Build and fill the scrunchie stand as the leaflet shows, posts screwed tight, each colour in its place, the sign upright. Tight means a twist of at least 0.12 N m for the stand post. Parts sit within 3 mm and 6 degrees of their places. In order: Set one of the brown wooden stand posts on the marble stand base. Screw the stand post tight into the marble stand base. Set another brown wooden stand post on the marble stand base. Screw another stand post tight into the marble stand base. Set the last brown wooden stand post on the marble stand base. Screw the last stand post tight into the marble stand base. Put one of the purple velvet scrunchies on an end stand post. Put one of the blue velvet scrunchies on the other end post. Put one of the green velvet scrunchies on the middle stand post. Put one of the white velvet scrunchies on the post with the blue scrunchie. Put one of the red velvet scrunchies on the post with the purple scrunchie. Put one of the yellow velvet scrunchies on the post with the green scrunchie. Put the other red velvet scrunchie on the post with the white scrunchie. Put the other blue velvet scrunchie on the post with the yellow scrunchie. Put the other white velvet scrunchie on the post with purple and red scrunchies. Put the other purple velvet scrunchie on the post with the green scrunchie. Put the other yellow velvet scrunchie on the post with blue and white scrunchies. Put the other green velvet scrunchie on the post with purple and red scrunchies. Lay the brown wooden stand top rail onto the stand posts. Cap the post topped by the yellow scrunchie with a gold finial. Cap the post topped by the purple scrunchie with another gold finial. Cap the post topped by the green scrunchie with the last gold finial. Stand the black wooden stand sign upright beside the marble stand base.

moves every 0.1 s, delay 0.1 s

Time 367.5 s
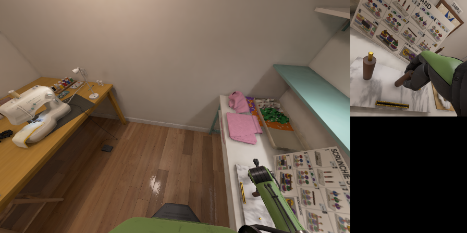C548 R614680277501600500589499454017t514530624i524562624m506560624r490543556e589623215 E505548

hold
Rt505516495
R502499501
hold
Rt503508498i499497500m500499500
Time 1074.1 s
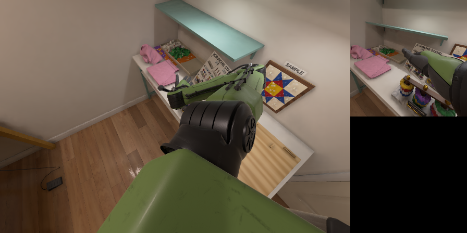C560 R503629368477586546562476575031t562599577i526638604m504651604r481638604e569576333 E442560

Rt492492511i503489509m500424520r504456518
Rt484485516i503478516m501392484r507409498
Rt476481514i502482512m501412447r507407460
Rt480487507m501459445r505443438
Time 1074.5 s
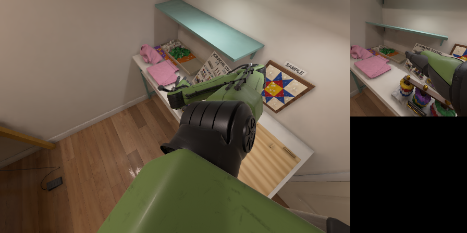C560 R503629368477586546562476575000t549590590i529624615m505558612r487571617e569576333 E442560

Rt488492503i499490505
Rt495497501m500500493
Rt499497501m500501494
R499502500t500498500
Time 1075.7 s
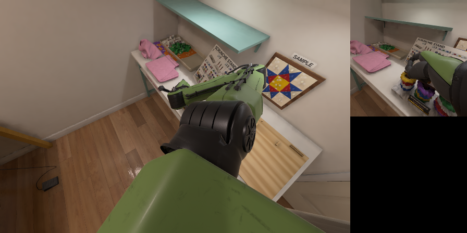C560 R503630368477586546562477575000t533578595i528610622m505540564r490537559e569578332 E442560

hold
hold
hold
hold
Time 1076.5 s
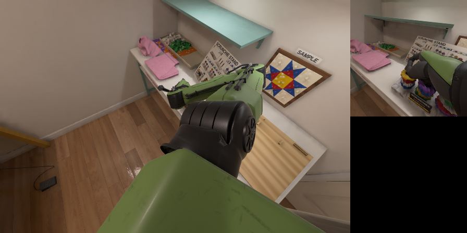C560 R503629368478586546563477574000t533578595i528610622m505540564r490537559e569578331 E442560

R507511501497507498500
R507516499495509498500
R507521497493510498500
R506523494492509498500
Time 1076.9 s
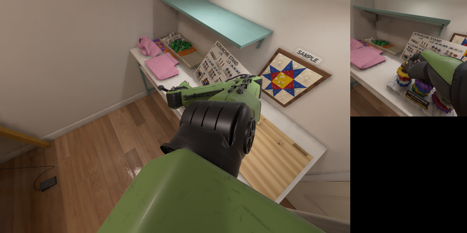C560 R506635368485589543570479568000t533578595i528610622m505540564r490537559e568590325 E442560

R503523492491508498500
R500520490492507499500
R498517490493505499500
R498512492494503499500
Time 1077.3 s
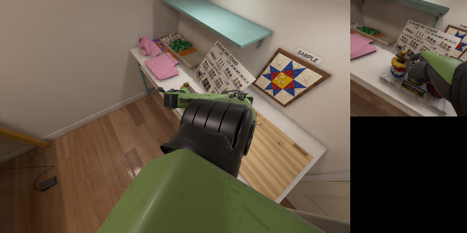C560 R508644364491594533577486562000t533578595i528610622m505540564r490537559e564602318 E442560

R497508494496502500500
R498504497
R499502499499501500500
hold
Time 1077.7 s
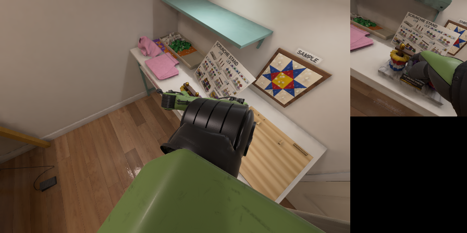C560 R507647362493596528579488560000t533578595i528610622m505540564r490537559e562605316 E442560

hold
R501503501
R502506502499501499500
R502509504498503498500
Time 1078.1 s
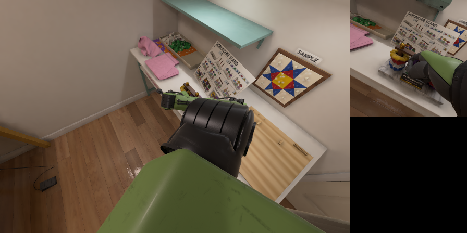C560 R507649362493596528579488560000t533578595i528610622m505540564r490537559e562606316 E442560

R502511505497503498500
R502512506497503498500
R502512506497503498500
R502512506497503498500
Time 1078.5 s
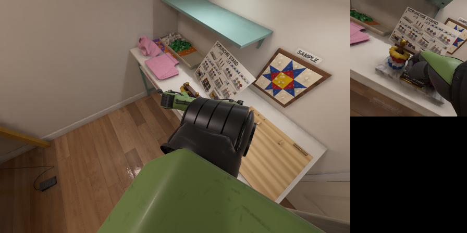C560 R508653364497597524582488557000t533578595i528610622m505540564r490537559e559609315 E442560

R503511506498503498500
R503511506498503499500
R503510506498503498500
R503508505498502498500
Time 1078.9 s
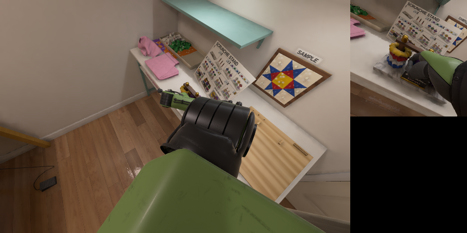C560 R510658367501598520584489554000t533578595i528610622m505540564r490537559e556611314 E442560

R502506504499502499500
R501504502
hold
hold
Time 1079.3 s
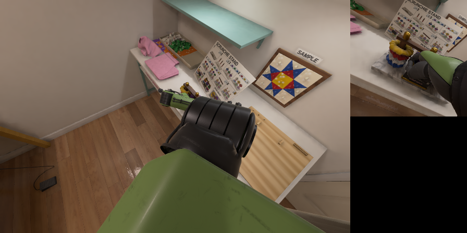C560 R510661368502598519585488552000t533578595i528610622m505540564r490537559e555612314 E442560

R500499501
R500499502
R499499502
R499499502
R500499502
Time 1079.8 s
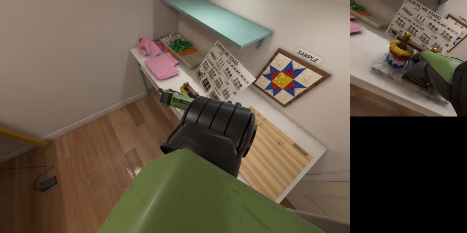C560 R510661369502598519585488552000t533578595i528610622m505540564r490537559e554612315 E442560

R500498501500500499500
hold
hold
R500500500
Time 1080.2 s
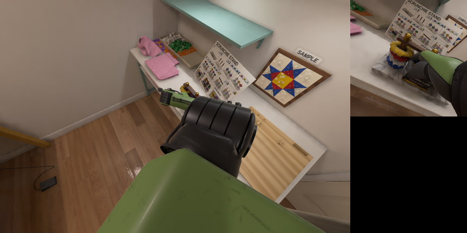C560 R510660370503598519585488552000t533578595i528610622m505540564r490537559e554612315 E442560

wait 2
R500500501
R499500502
R499500502
R499500501
hold
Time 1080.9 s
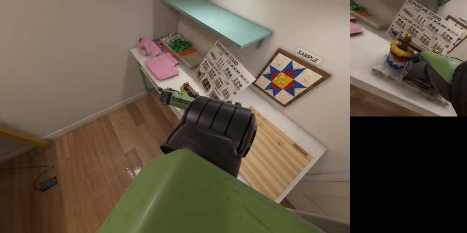C560 R510660370503598519585488552000t533578595i528610622m505540564r490537559e554612315 E442560

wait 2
R500500498500500500500
R499499496
R498498495
R497498495500500501500
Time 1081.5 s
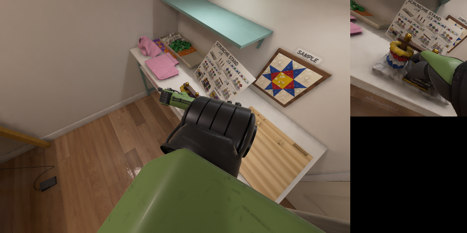C560 R510660369503598518585488552000t533578595i528610622m505540564r490537559e554612315 E442560

R496499496
R496499497499500500500
hold
R499500499500500500500
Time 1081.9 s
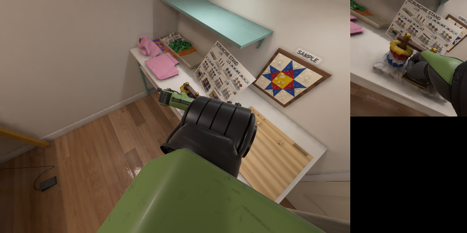C560 R508659368502598517585489552000t533578595i528610622m505540564r490537559e553612315 E442560

R500500499
hold
R500499500
R500495500e500495500
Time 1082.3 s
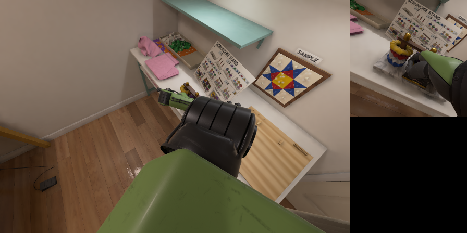C560 R508659368502598518585489552000t533578595i528610622m505540564r490537559e553612315 E442560

R500487500e500487500
R500479500e500480500
R500474500e500477501
R500473500e500476501
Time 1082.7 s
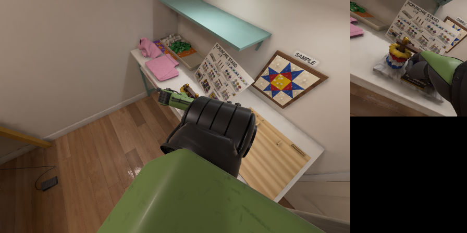C560 R508659368502598518585489552000t533578595i528610622m505540564r490537559e553611315 E442560

R500474500e501477501
R500476500e501477500
R501481500e500478499
R501490500e500485498
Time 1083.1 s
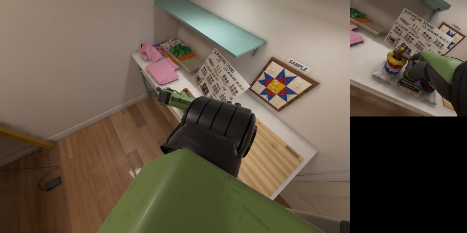C560 R508658368502598518585489552000t533578595i528610622m505540564r490537559e553611315 E442560

hold
hold
hold
hold
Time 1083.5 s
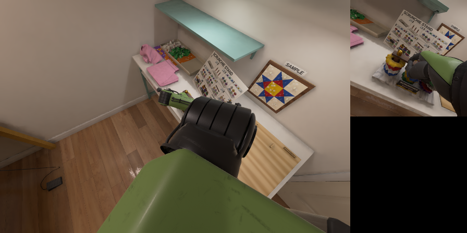C560 R508659368502598518585489552000t533578595i528610622m505540564r490537559e553612314 E442560

R499499499
R501500495
R503501491500499501500
R506501485501499501500
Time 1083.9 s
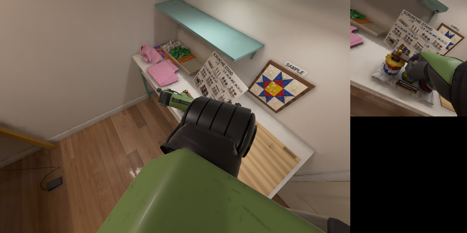C560 R509660366501598518585489552000t533578595i528610622m505540564r490537559e555612314 E442560

R509501480501499502500
R511502474501498502500
R514502470501498503500
R516501468500499503500
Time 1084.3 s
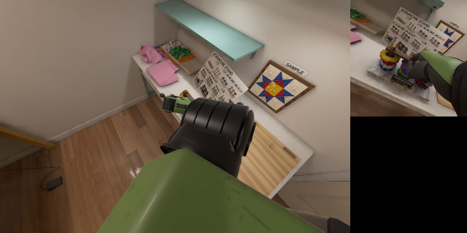C560 R514660356498598519584491554000t533578595i528610622m505540564r490537559e564609309 E442560

R517500466499499503500
R518501466499498503500
R520502467498499503500
R521502468497499502500
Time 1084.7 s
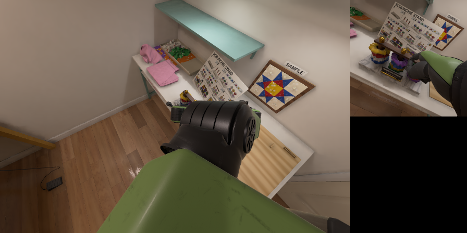C560 R522660342493598518583495556000t533578595i528610622m505540564r490537559e575603304 E442560

R521502468497499502500
R521503470496500502500
R521503472496501502500
R520504476496500501500
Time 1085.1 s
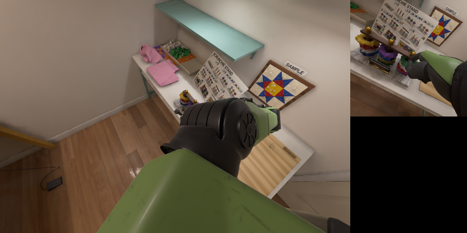C560 R531661329490599514583501556000t533578595i528610622m505540564r490537559e584593300 E442560

R519505482497500500500
R519506488497500500500
R518507492
R515507496
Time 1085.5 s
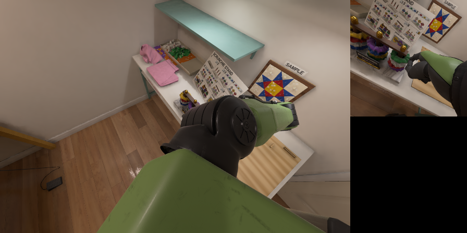C560 R539664323489599510582503556000t533578595i528610622m505540564r490537559e589585299 E442560

R510505498499499499500
R505502499
hold
hold
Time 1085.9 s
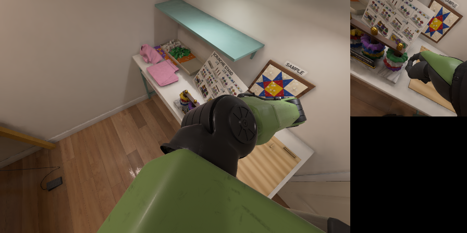C560 R542665323490599509582503557000t533578595i528610622m505540564r490537559e590583300 E442560

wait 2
R502503500
R504506500499500500500
R505509500
R506511501499500500500
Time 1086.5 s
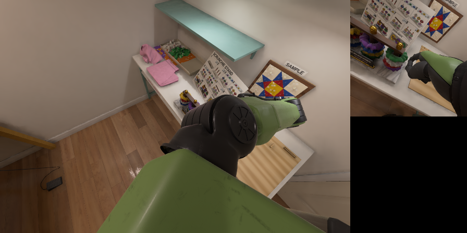C560 R543667323490599508582503557000t533578595i528610622m505540564r490537559e590583299 E442560

R506512502499500500500
R504512503499500500500
R503512504
R503511504499500500500
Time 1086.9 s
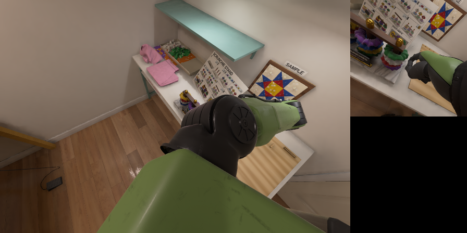C560 R545672324490599507582504557000t533578595i528610622m505540564r490537559e590585297 E442560

R502510504
R501509504
hold
R499502501
